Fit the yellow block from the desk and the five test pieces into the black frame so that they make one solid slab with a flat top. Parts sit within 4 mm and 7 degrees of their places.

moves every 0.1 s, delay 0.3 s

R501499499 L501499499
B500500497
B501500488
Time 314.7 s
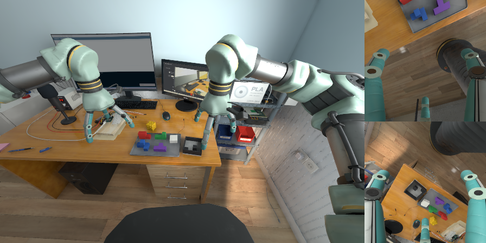C538 R529572332500600500400500494142t500418647i571541647m429541647e594532316 L432575341500600500600500507142t500582647i571459647m429459647e385530290

B503501475
R501499499 L501498499 B504501463
B504502452
B505502442
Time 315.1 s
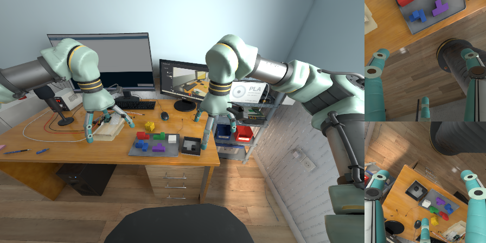C538 R529572332500600500400500494142t500418647i571541647m429541647e594532317 L432575341500600500600500507142t500582647i571459647m429459647e385530290

B506502434
B507502428
B508502424
B508502422
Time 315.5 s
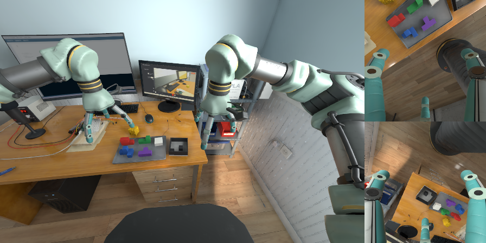C538 R529572332500600500400500494142t500418647i571541647m429541647e592532318 L432575341500600500600500507142t500582647i571459647m429459647e384530287

B507502422
B507502424
B507502429
B506502436
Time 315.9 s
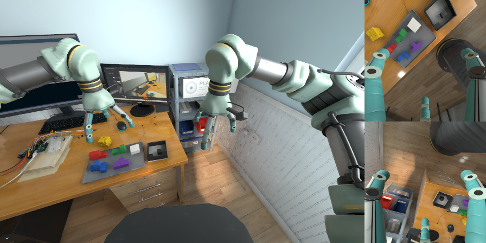C538 R529572332500600500400500494142t500418647i571541647m429541647e592532318 L432575341500600500600500507142t500582647i571459647m429459647e384530286

B505502444
B505501453
B504501464
B502501476
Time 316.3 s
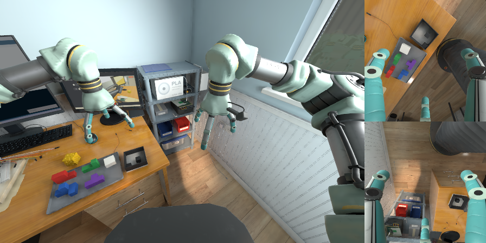C538 R529572332500600500400500494142t500418647i571541647m429541647e592532317 L432575341500600500600500507142t500582647i571459647m429459647e384530287

B501500489
hold
hold
hold
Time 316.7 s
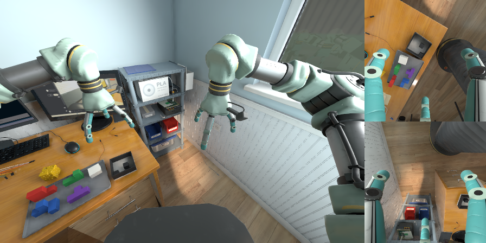C538 R529573332500600499400500494142t500418647i571541647m429541647e594532316 L432575341500600500600500507142t500582647i571459647m429459647e385530289

hold
hold
L501499499
hold
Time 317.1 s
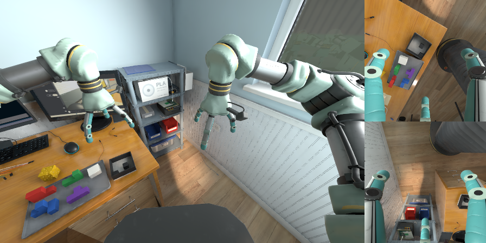C538 R529572332500600500400500494142t500418647i571541647m429541647e594532316 L432575341500600500600500507142t500582647i571459647m429459647e385530290

hold
L488504494500498500500t500493500i494503500m506503500
L474511488500497500500t500488500i489506500m511506500
L456520481500494500500t500489500i490506500m510506500
L445525477500491500500t500491500i491506500m509506500
L438528474500488500500t500494500i491506500m509506500
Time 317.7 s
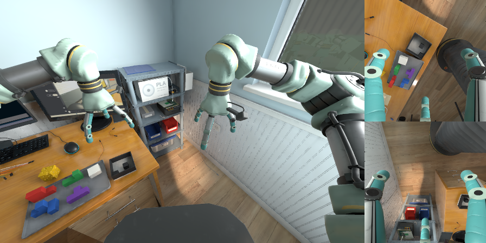C538 R529572332500600500400500494142t500418647i571541647m429541647e594532316 L432575341500600500600500507142t500582647i571459647m429459647e385531290

L437529473500487500500t500495500i490506500m510506500
L437529473500486500500t500495500i490505500m510505500
L437529474500485501500t500493500i490505500m510505500
L438529474500484501500t500492500i490505500m510505500
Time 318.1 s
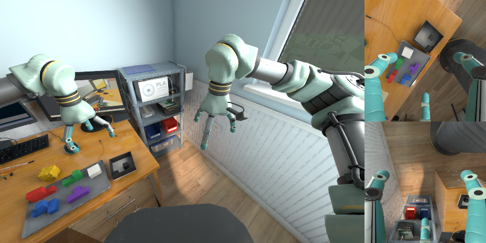C538 R529572332500600500400500494142t500418647i571541647m429541647e594532316 L412584333500600500598500518116t500567647i557468647m443468647e372537276

L438528474500484501500t500492500i490506500m510506500
L438528473500485500500t500492500i490506500m510506500
L437529473500486500500t500492500i490506500m510506500
L438531474500487501500t500491500i489506500m511506500
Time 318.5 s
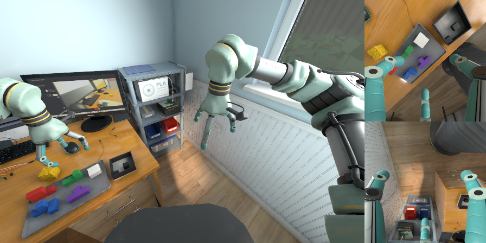C538 R529572332500600500400500494142t500418647i571541647m429541647e595532316 L388596324500600500593500536093t500559647i545474647m455474647e363545259

L441534475500489501500t500490500i489506500m511506500
L449541479500491501500t500488500i490506500m509506500
L459546482501494501500t500488500i495503500m505503500
L475543488t500487500i497502500m503502500
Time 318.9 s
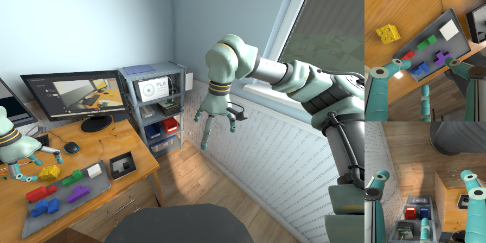C538 R529572332500600500400500494142t500418647i571541647m429541647e595532316 L364607314501600500585499553068t500549647i533481647m467481647e359551244

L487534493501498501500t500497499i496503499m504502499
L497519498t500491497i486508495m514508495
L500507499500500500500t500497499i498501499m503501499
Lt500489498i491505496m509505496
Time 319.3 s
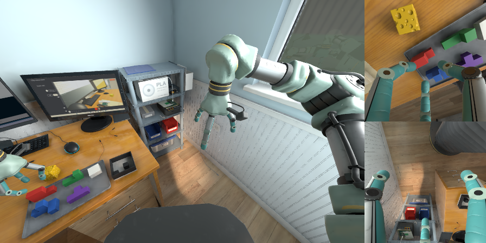C538 R529572333500600500400500494142t500418647i571541647m429541647e595532316 L348624308500600500580500561045t500535647i525485647m475486647e358555238

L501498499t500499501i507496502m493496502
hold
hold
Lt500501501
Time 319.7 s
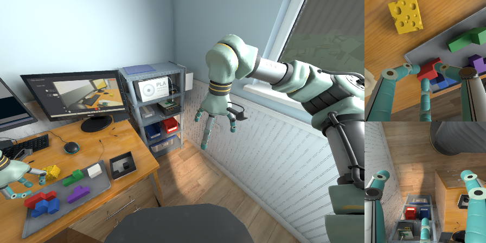C538 R529572333500600500400500494142t500418647i571541647m429541647e595532316 L347629307500600500579500561030t500528645i518490645m483490645e358556239

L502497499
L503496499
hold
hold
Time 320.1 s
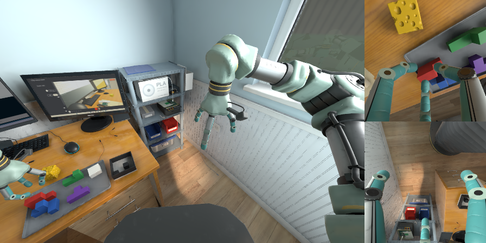C538 R529572333500600500400500494142t500418647i571541647m429541647e595532316 L347629307500600500579500561038t500527646i523487646m477486646e358556239

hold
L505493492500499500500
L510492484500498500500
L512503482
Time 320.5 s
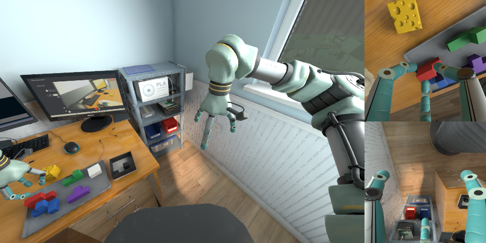C538 R529572333500600500400500494142t500418647i571541647m429541647e595532316 L347629307500600500579500561038t500527647i523486646m476486646e358556239

L510520484500498500500
L506527490
L503523495
L502513499
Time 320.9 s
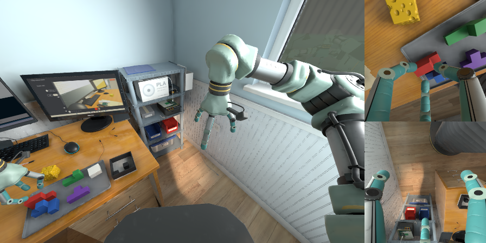C538 R529572332500600500400500494142t500418647i571541647m429541647e595532317 L350629303500600500578500562038t500527647i523486646m476486646e357555234

hold
hold
hold
hold
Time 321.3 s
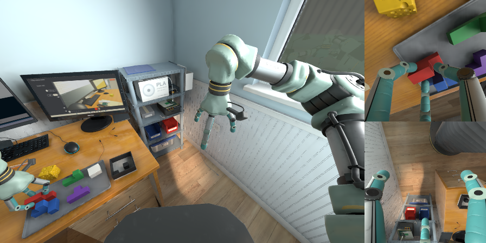C538 R529572333500600500400500494142t500418647i571541647m429541647e595532316 L351637301500600500578500563038t500527647i523486646m476486646e358557234

Lt500496500i497502500m503502500
Lt500495500i496502500m504502500
Lt500495500
Lt500495500i496502500m504502500
Lt500495500i496502500m504502500
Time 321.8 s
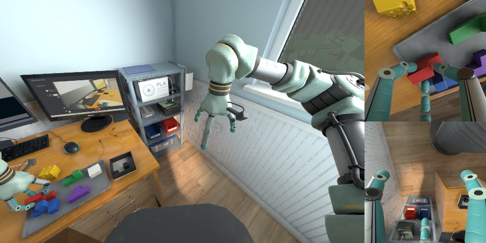C538 R529572333500600500400500494142t500418647i571541647m429541647e595532316 L351637301500600500578500563037t500527647i523487646m477486646e357557234

Li496502500m504502500
Lt500498499i497502499m503502499
Lt500494497i493505496m507505496
Lt500491495i488507493m512507493
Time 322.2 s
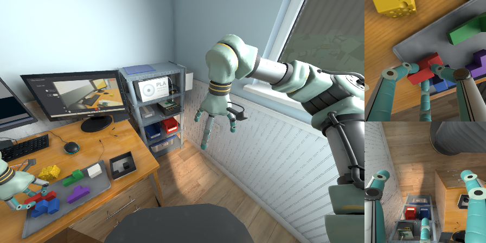C538 R529572333500600500400500494142t500418647i571541647m429541647e595532316 L351637301500600500578500563029t500521647i520489647m480488646e357557234

Lt500490496
Lt500491496m511506495
Li489506495
hold
hold
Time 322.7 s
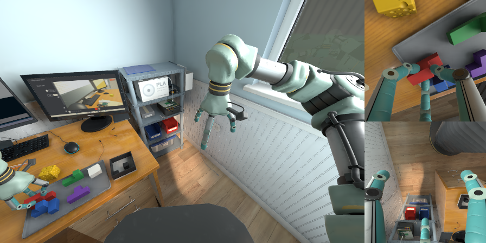C538 R529572333500600500400500494142t500418647i571541647m429541647e595532316 L351637301500600500578500563024t500519646i518490646m482490646e357557234

L503484500500501500500
L507470503500503500500
L520459512501510500500
L534458521500519501500
L547467530500532501500
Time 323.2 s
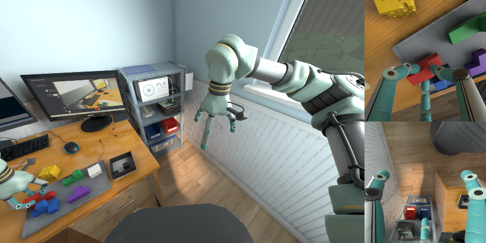C538 R529572333500600500400500494142t500418647i571541647m429541647e595532316 L352635301500600500578500562024t500519646i518490646m482490646e357556234

Re498500501 L554478534499541501500e505494542
L555490535499547500500e508494546
L553495534500549500500e511495548
L552499532500550500500e513496547
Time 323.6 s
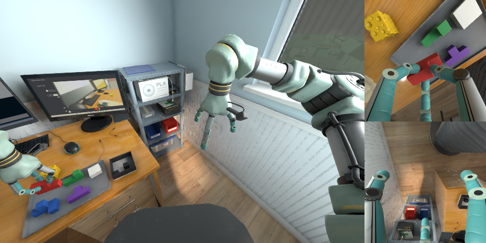C538 R529572333500600500400500494142t500418647i571541647m429541647e595532317 L364621310499600500593500538024t500519646i518490646m482490646e358555238

L552499532500550500500
L554499533500550500500
L555500534500549500500
L555504535500544500500
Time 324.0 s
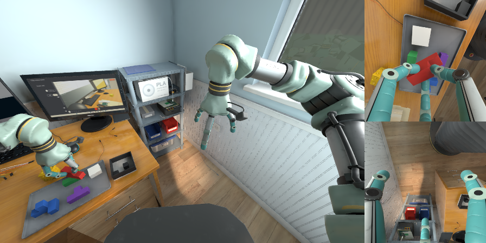C538 R529573332500600500400500494142t500418647i571541647m429541647e595532316 L384620323499600500597501475024t500519646i518490646m482490646e361553254

L552507533501537500500
L540511524501525500500i489505495m512505495
L525512515501514500500
L511509506500506500500
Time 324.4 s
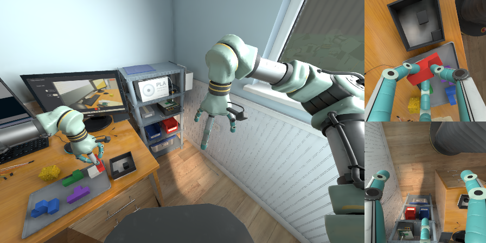C538 R529572332500600500400500494142t500418647i571541647m429541647e595532316 L404621336499600500565501424024t500519646i518490646m482490646e369551273

L504503501
hold
hold
hold
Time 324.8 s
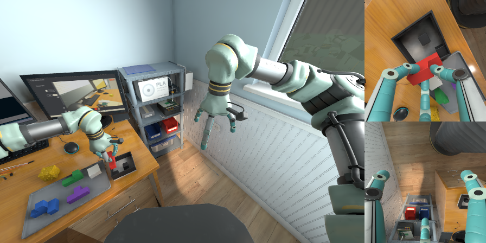C538 R529572332500600500400500494142t500418647i571541647m429541647e594532316 L412625341499600501550501414024t500519646i518490646m482489646e375553283

L501499499
L501501499
L501503499
L500504499
L500505499
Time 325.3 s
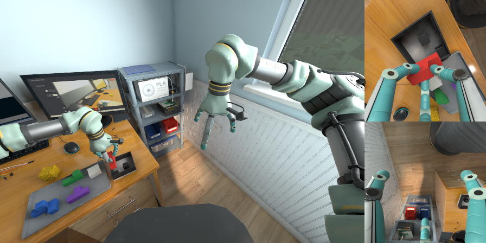C538 R529572332500600500400500494142t500418647i571541647m429541647e594532316 L412626341499600500550501413024t500519646i518490646m482489646e375553283

L500505499
L500504500
L500502500
L501503499
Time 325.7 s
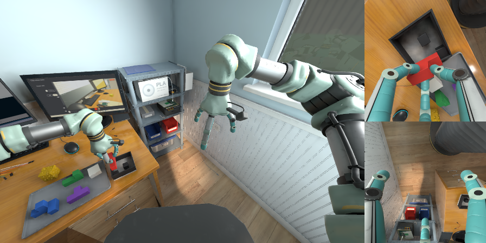C538 R529572332500600500400500494142t500418647i571541647m429541647e594532316 L412628341499600500550501413024t500519646i518490646m482489646e375554283

L501504499
L501505499
L500505499501500501500
L500505499
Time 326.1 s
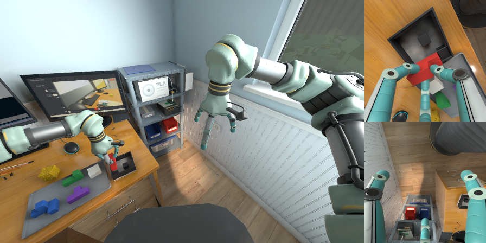C538 R529572332500600500400500494142t500418647i571541647m429541647e594532316 L412630342499600500550501413024t500519646i518490646m482489646e375555283

L500505498
L500505499500500500500
L500505499
L501505499
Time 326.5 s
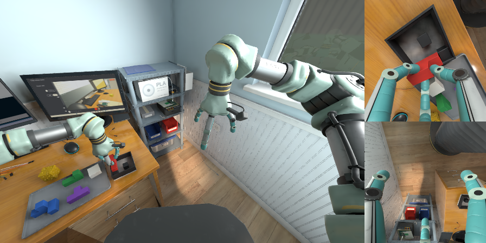C538 R529572332500600500400500494142t500418647i571541647m429541647e594532316 L412632342498600501550502413024t500519646i518490646m482489646e376556284

L501505499
L501504499
L501502499
hold
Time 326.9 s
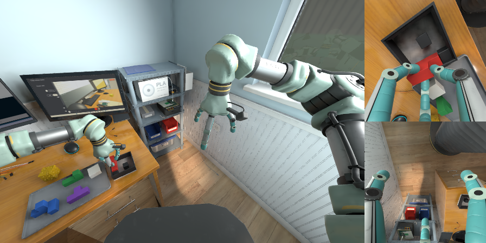C538 R529572332500600500400500494142t500418647i571541647m429541647e594532316 L412635342498600501550502413024t500519646i518490646m482489646e376558284

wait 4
L500499498
hold
hold
Lt500492497i488504495m512505494
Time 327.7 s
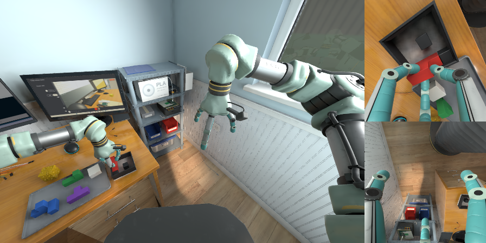C538 R529572332500600500400500494142t500418647i571541647m429541647e594532316 L412636342498600501550502413024t500519646i518490646m482489646e376559284

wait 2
L500498499t500496499i494503498m506503498
L500497499t500501500i500501500m500501500
Lt500502500i501500500m499499500
Lt500503500i502499500m498499500
L501498499m498498500
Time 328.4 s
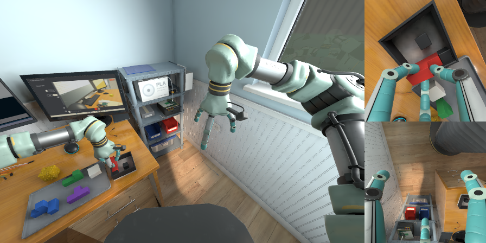C538 R529572332500600500400500494142t500418647i571541647m429541647e594532316 L412636341498600501550502413025t500519646i518489646m482489646e376559284

hold
Lm499500500
L501497499t500504500i502498500m498499500
L500487498i503498500m498499500
